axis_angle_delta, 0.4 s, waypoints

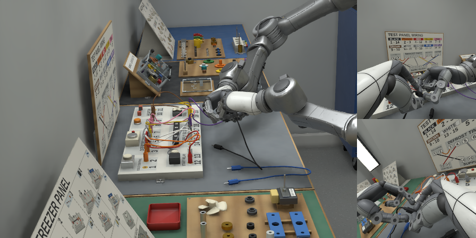R 581 111 113, -29 85 -44, 94 33 1, 0, tips 17 37 123, 20 58 124, 7 49 67, -11 47 60. L 572 125 130, 26 -62 -74, -93 3 -36, 11, tips 15 -32 134, 17 -71 135, 7 -47 80, -11 -43 71. Base. Camera 664 1783 734, 3 -94 -34, -100 -2 -5

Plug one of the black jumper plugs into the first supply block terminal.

right position: 0.0 -0.1 0.0; gripper: 0.1; thumb: 0.2 1.0 -0.4; index: 0.2 -1.0 -0.5; middle: 0.0 0.0 0.0; ring: 0.0 0.0 0.0
left position: 0.0 0.0 0.0; gripper: 0.4; thumb: 0.1 -0.4 0.0; index: 0.0 0.5 0.0; middle: 0.0 0.0 -0.1; ring: 0.0 -0.1 -0.1
base: 0.0 0.0 0.0
